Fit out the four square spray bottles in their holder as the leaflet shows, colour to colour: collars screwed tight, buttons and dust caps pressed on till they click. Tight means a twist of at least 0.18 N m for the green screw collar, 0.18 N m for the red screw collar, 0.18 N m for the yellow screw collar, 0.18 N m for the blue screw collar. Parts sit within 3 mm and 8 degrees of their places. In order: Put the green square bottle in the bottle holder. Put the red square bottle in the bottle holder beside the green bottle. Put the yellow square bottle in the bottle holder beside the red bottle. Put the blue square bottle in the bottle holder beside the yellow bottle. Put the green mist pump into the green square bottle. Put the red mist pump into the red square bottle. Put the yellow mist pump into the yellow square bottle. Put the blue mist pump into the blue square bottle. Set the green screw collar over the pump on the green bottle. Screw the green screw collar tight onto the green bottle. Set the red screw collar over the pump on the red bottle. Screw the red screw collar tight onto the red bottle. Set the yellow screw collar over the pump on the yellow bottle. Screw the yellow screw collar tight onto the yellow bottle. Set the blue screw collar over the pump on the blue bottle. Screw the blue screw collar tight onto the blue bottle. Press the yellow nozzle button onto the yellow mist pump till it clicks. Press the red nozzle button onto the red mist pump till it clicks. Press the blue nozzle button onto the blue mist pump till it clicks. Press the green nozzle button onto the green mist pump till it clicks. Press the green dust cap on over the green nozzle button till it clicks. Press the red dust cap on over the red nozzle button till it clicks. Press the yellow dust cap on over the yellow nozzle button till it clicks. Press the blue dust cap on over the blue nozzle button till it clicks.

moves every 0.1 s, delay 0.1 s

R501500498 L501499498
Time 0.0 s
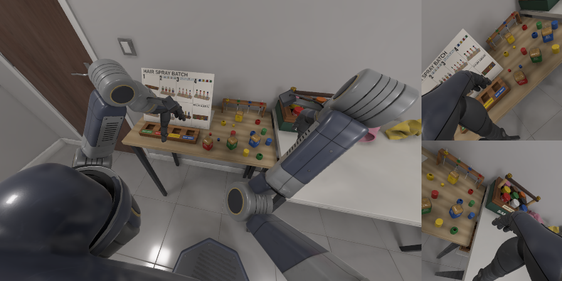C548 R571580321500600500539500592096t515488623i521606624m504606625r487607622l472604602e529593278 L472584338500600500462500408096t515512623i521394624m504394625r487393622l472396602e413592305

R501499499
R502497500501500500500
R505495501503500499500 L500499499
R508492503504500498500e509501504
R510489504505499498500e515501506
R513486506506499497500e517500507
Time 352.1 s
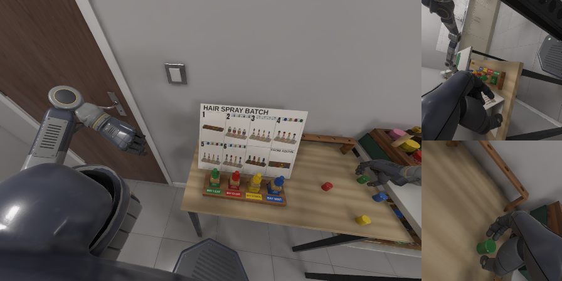C548 R672640319509600501495500600037t515521624i524573626m506573625r490540567l479539559e627585230 L440601326534589529425506566019t515476624i515429626m507456574r490459566l478461560e393591267

hold
R500499499r500500499
hold
Rt500504500i500494500m500496500
Rt500511500i500488500m500488500
R500498497t500511500i500493500m500488500
R500499497t500504500i500494499m500494500
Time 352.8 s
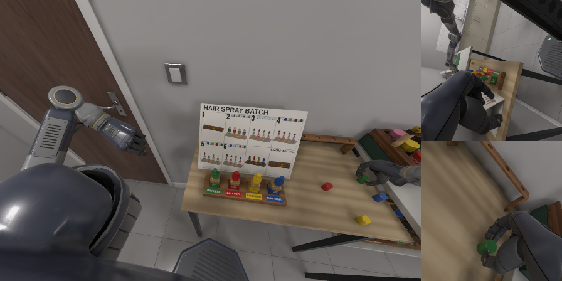C548 R672640319510600501495500600023t515527624i524565626m506565626r490540566l478539560e627586231 L440601326534589529425506566019t515476624i515429626m507456574r490459566l478461560e393591267

Rt500503499i499495499m500499499
Rt501512496i498492498m500495497r500500498l501501498
Rt502521493i498489497m500491496r500500497
Rt503523492i498488496m500490496r500500497l501500497
Ri498487496m499489496r500500497l501500497
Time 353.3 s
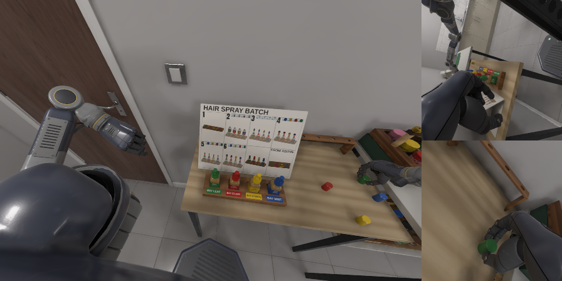C548 R672640319510600501495500600019t515529624i524563626m506563625r490540564l479540558e627586230 L440601326534589529425506566019t515476624i515429626m507456574r490459566l478461560e393591267

R499498498r500500497
R497491499r500500497l500500498
R493483499r500500497l500500498
R483477499
R472475499r500501497l500501498e505493484
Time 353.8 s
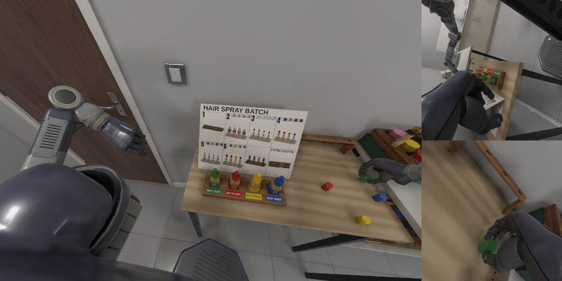C548 R670635319510600501495500600018t515530624i524563626m505562625r490540559l479539554e628585228 L440601326534589529425506566019t515476624i515429626m507456574r490459566l478461560e393591267

R462474499500499501500e504493481
R455475499e503494483
R453478498500499501500t502521493r499501499l500501499e502495485
R452480497500498501500e501496488
R451482498e501496492
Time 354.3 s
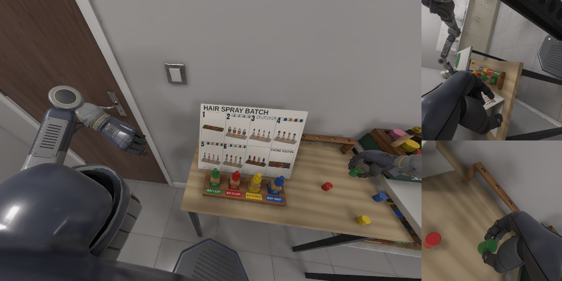C548 R647622318509600501493500600018t515530624i524562626m505562625r490541557l478541552e630582218 L440601326534589529425506566019t515476624i515429626m507456574r490459566l478461560e393591267

R449483498500498501500r500502499l500501499e502494495 L500500499
R448485497
R448485496500498501500
R449486497
R448487498500499501500e502493510
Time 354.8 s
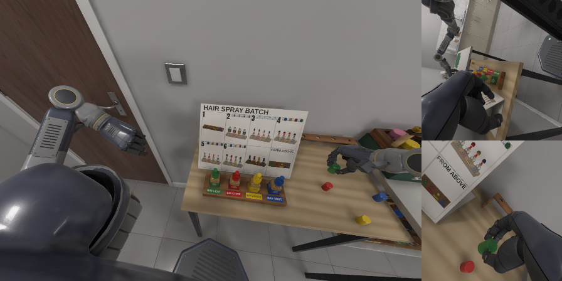C548 R619614317508600502490499599018t515530624i524562626m505562625r490543556l478542551e630580215 L440601326534589529425506566019t515476624i515429626m507456574r490459566l478461560e393591267

R448488498500498501500e502491514
R449489497e502492516
R449490497500498501500
R449491497
R448490497500499500500
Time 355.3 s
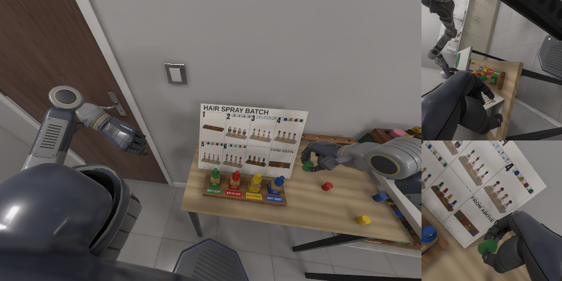C548 R591608316507600502487499599018t515530624i524562626m505562625r490543556l478542551e631576223 L440601326534589529425506566019t515476624i515429626m507456574r490459566l478461560e393591267

R447490497500498501500e496489535
R446491498500498501500e493488540
R447492498500498501500e488490544
R448492497e485489545
R449493496500499501500e481488545
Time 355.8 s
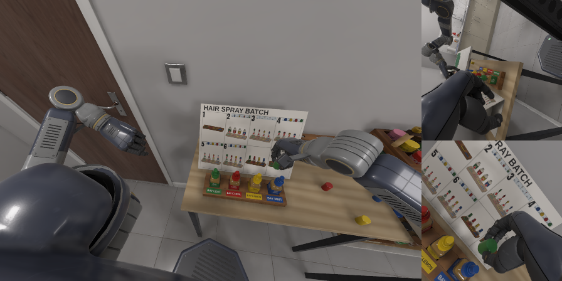C548 R561603315506600502484499599018t515530624i524562626m505562625r490543556l478542551e628571243 L440601326534589529425506566019t515476624i515429626m507456574r490459566l478461560e394591267

R450496495500498501500
R451499496
R451500496500498500500
R450499496e463491542
R450499497500499501500e460490538
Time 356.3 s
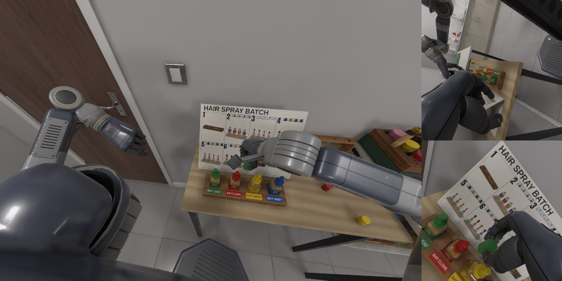C548 R533602313506600502481499598018t515530624i524562626m505562625r490543556l478542551e614567268 L440601326534589529425506566019t515476624i515429626m507456574r490459566l478461560e394591267

R452500498
R459502498
R467504499501499500500
R480506500i498486495m501490496
R491508500
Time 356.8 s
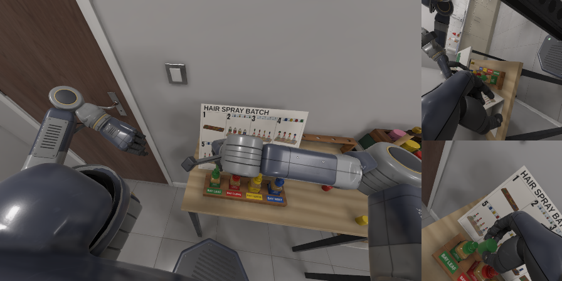C548 R511603313505600502480499598018t515530624i524562626m505562625r490543556l478542551e593564284 L441601326534589529425507566019t515476624i515429626m507456574r490459566l478461560e394591267

R497506500
R500502499
hold
hold
hold
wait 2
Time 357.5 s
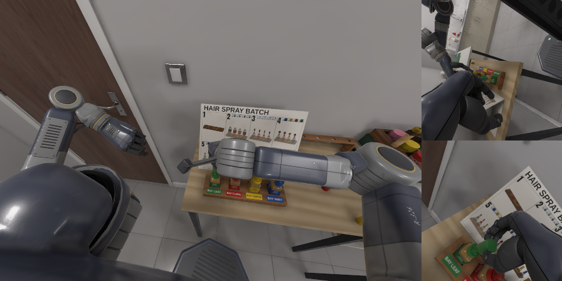C548 R509605313505600503480498598018t514529624i525562626m507563625r490543556l478542551e591565285 L441601326534589529425507566019t515476624i515429626m507456574r490459566l478461560e394591267

R502500499
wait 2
R500499498
hold
R500502499
R500507499e500500500
R500510499
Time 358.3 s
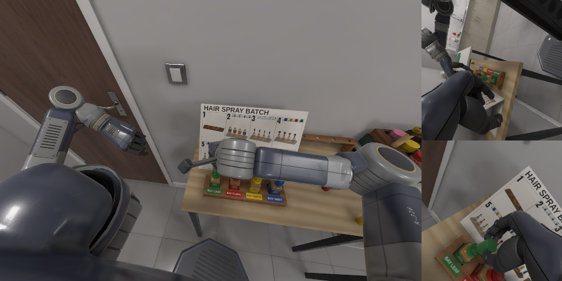C548 R510606313505600503480498598018t514529624i525562626m507563625r490543556l478542551e591566285 L441601326534589529425507566019t515476624i515429626m507456574r490459566l478461560e394591267

R500512498
R499512498
R500509498
R501507498t504521493m499490495
R501506498
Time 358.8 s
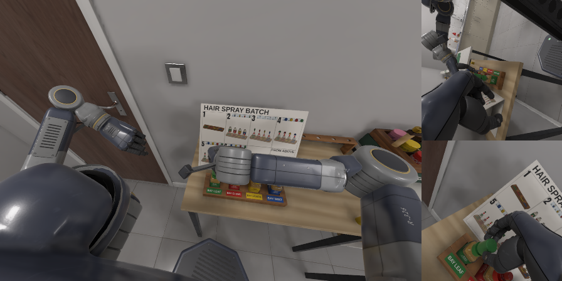C548 R509612313505600503480498598018t514529624i525562626m507563625r490543556l478542551e591568285 L441600326534589529425507566019t515476624i515429626m507456574r490459566l478461560e394591267

R501507499
R500509499
R501509499
hold
hold
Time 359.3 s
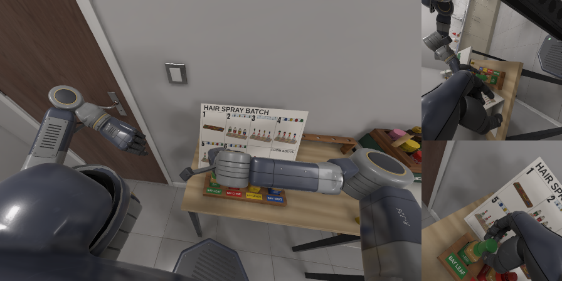C548 R509614314505600503480498598018t515529624i525561625m506562624r490543556l478542551e591570284 L441601326534589529425506566019t515476624i515429626m507456574r490459566l478461560e394591267

hold
R500501498t501511497i498494498m500496499
R501499498t500501500i500499500m500499500
R501499498t500499500i500501500m500501500
R501498498t500498500i500502500m500502500
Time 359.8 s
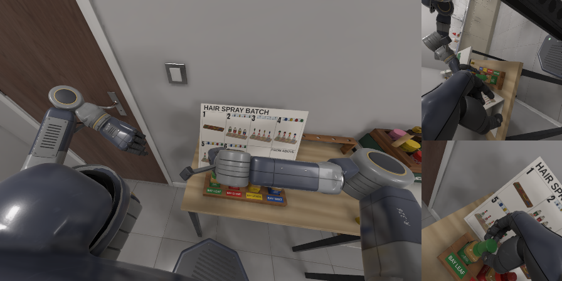C548 R509614313505600503480498598020t515527624i525562626m506563625r490543556l478542551e591569284 L441601326534589529425507566019t515476624i515429626m507456574r490459566l478461560e394591267

R501491498t500497500i500504500m500504500e500492501
R502484497t500492500i500510500m500508500r500499502l500499501
R505482497t500491500i499512499m500511500r500497503l501498505
R511484497t500494500i499508499m500508500r500499505l500499503
R524486497500501500500i499503500r500499503l501499505
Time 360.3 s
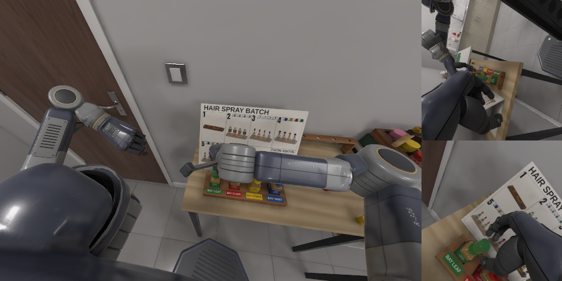C548 R511608313505600503480498598040t515519624i524574625m506573625r490541558l478540554e592566284 L441600326534589529425507566019t515476624i515429626m507456574r490459566l478461560e394591267

R536487497500502500500r500501504l501499504
R545490497499503500500r500500504e538497474
R550493498499505501500l500499502e541499467
R552496497500505501500r500500502e540505461
R553500496500505500500r500500502l500500501e537507457
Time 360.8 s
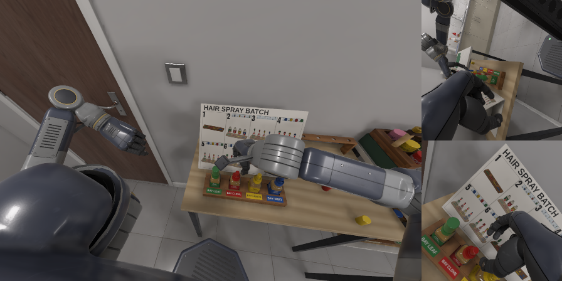C548 R533603312504600502486499599043t515518624i524576625m506576625r490541564l479539559e609565272 L441601326534589529425507566019t515476624i515429626m507456574r490459566l478461560e394591267

R552504496499505500500r500499501e533508455
R551506497499505500500r500499501e529511453
R551508499500506501500e522511453
R551508499500506501500e518509453
R552509497500505500500e514511452
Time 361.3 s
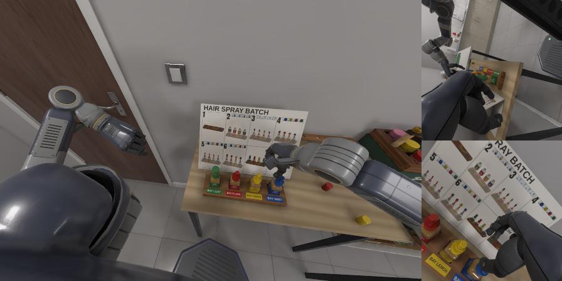C548 R561606312503600501496499600043t515518624i524576625m506576625r490540566l478539560e626570247 L440601326534589529425507566019t515476624i515429626m507456574r490459566l478461560e394591267

R553508496500505500500e510510453
R552509497500505501500e505509458
R551510498500505501500e503509461
R552512498500506500500e500508467
R552513498500506500500e498508472
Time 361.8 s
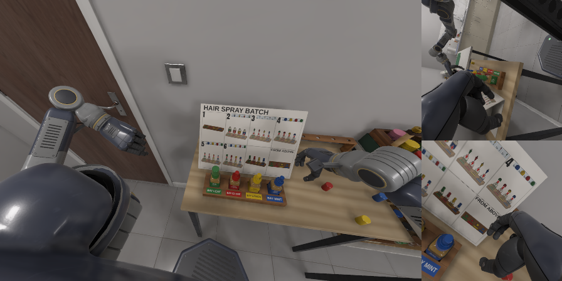C548 R590611311502600500506500600043t515518624i524576625m506576625r490540566l478539560e631576223 L440601326534589529425507566019t515476624i515429626m507456574r490459566l478461560e393591267

R551514498500505500500e497509476
R550516498500505500500e496509481
R547520496500505501500e496508482
R544523495500505501500e495510486
R538523497500504500500e495512492
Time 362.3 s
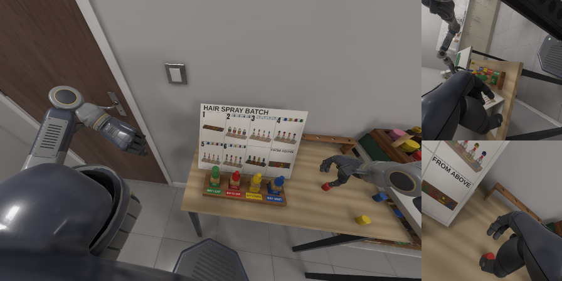C548 R617621310500600499516501599043t515518624i524576625m506576625r490540566l478539560e630580209 L440601326534589529425506566019t515476624i515429626m507456574r490459566l478461560e393591267

R529522498500503500500e496510496
R517520499
R507517499
R501510499500500499500
hold
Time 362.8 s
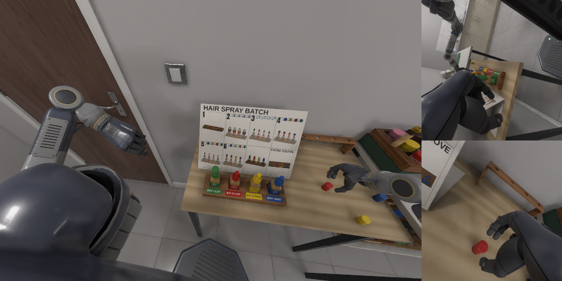C548 R628632310500600499519501598043t515518624i524576625m506576625r490540566l479539560e627586207 L440601326534589529425506566019t515476624i515429626m507456574r490459566l478461560e393591267

hold
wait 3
R499499500
hold
hold
hold
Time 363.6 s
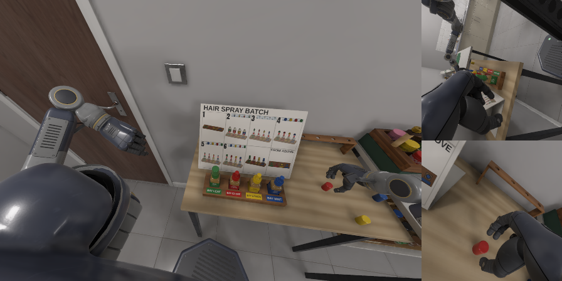C548 R628632310501600499519501598043t515518624i524576625m506576625r490540566l478539560e627586207 L440601326534589529425506566019t515476624i515429626m507456574r490459566l478461560e393591267

R501506498t500502500i500498500
R501513498t501510499i499495499m500496499r500500499l500500499
R500516499t500503500i500498500m500499500r499500500l501500500
R499515500501500500500t501510498i500495499m500495499r500500498l501500499
R500510500t499497501i500501501m500500501r500500501l500500501
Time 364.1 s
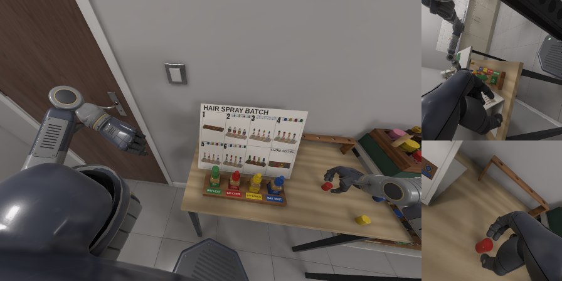C548 R628638310501600499519501598035t516523624i523572625m506573625r490540565l479539559e626589207 L440601326534589529425506566019t515476624i515429626m507456574r490459566l478461560e393591267

R501506500i500501500m500500501
Rr500500501
Rt500498500
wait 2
R499501500t500505500i500497500m500496500
Rt500512500i500489500m500488500
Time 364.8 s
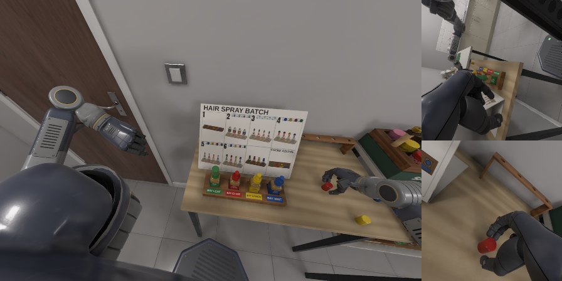C548 R628640310500600500519500598037t515521624i524573625m506573625r490540566l478539560e625591207 L440601326534589529425506566019t515476624i515429626m507456574r490459566l478461560e393591267

R499501500i500489500m500488500
R499501500t500503499i500499500m500498499
Rt501510497i499499499m500498498r500500498l501500498
Rt502519494i499495498m500494497r500500497l501500497
R499500499t502521493i499490497m500490496r500500497
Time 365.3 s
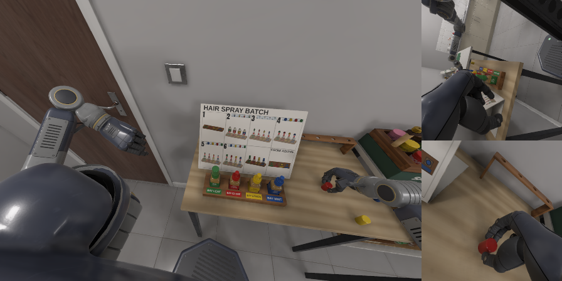C548 R628641311501600500519500598022t515529624i524566625m506565625r490540566l479539560e625591207 L440601326534589529425506566019t515476624i515429626m507456574r490459566l478461560e393591267

Rr500500497l501500497
R499498499t502520494i498488497m499489496r500500497
R499491499t501513497i498491498m499493498r500500497l501500498e503493500
R497481500t501513496m500493498r500500497l500500498e506487501
R489471500500499500500l500500498
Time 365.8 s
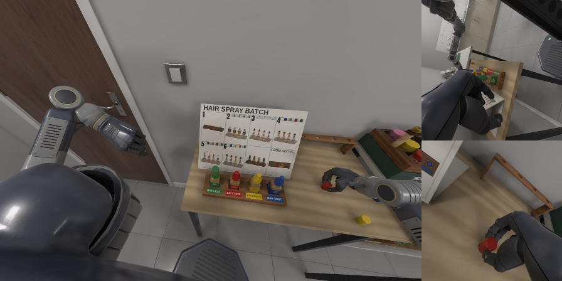C548 R627639311500600500519500598019t515531624i524566625m506564625r490540561l479539555e626590207 L440601326534589529425506566019t515476624i515429626m507456574r490459566l478461560e393591267

R479465500500498500500i499492498r500501497l500500498
R470464500500497500500
R464465501500496500500t501515495l500501499
R459469500500495501500t502518495i499490497m500492497r499501499l500501499e506486513
R455473500500495501500t502520493i499489496m500491496l500501499e506485516
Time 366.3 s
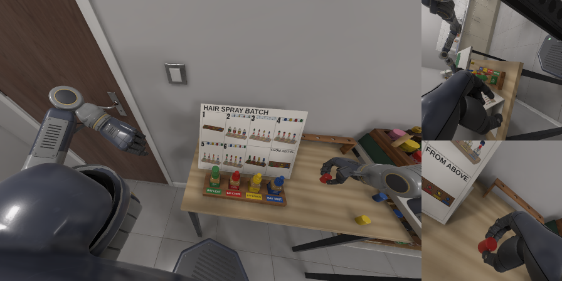C548 R615622312501600500515500599019t515531624i524566625m506564625r490541557l479540552e629583210 L440601326534589529425506566019t515476624i515429626m507456574r490459566l478461560e393591267

R453477500500495500500m499490496r500501499l500501499e505487520
R452480500500496500500t502520493r500502499l500501499e504489524
R452483498500496501500e502490527
R451485497500495501500e501490529
R449487496500495501500e499490533
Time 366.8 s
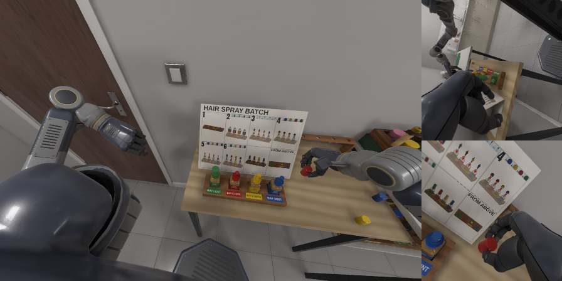C548 R589610311500600500506500600018t515531624i524565625m506563625r490543556l478541551e631576221 L440601326534589529425506566019t515476624i515429626m507456574r490459566l478461560e393591267

R448489496500495500500e496490539
R448490498500495500500e492490544
R449491500500496501500e487490547
R450492501500496501500e483490548
R451494501500495500500e480491547
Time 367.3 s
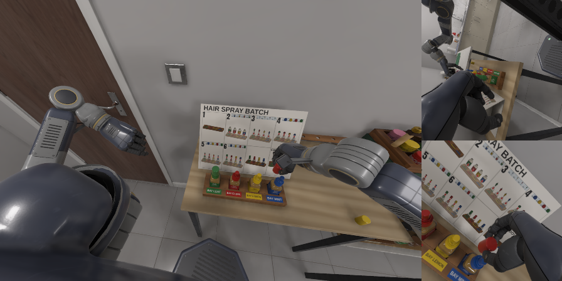C548 R561604310499600500497500600018t515531624i524565625m505563625r490543556l478541551e628570244 L440601326534589529425506566019t515476624i515429626m507456574r490459566l478461560e394591267

R451497500500495500500e475491546
R451501499500496501500e472494543
R458504498
R468505499501499500500
R481508499501499500500
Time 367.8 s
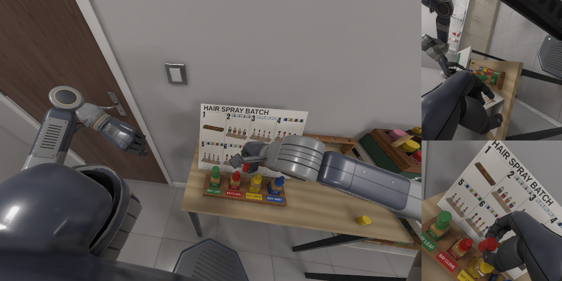C548 R534603311499600500490500600018t515531624i524565625m505563625r490543556l478541551e614566267 L440601326534589529425507566019t515476624i515429626m507456574r490459566l478461560e394591267

R492510498
R499507498
hold
hold
hold
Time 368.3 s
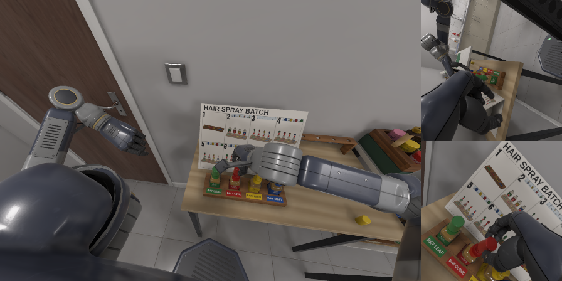C548 R529607311499600500489499599018t515531624i524565625m505563625r490543556l478541551e610568272 L441601326534589529425506566019t515476624i515429626m507456574r490459566l478461560e394591267

R501504500i498488497m500492497
R501508500
R501511499
R501511499e502503498
R501509499
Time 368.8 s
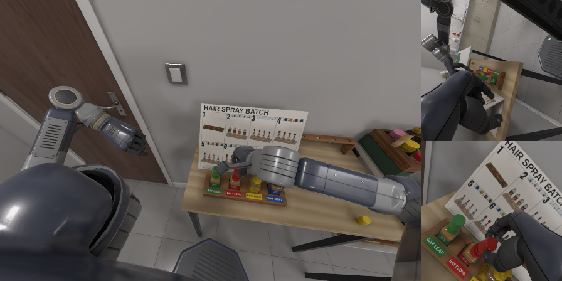C548 R529610311499600501489499599018t515531624i524565625m505563625r490543556l478541551e610570271 L441601326534589529425507566019t515476624i515429626m507456574r490459566l478461560e394591267

R501507499
R501507499
R501507499
R500507499
R500508498
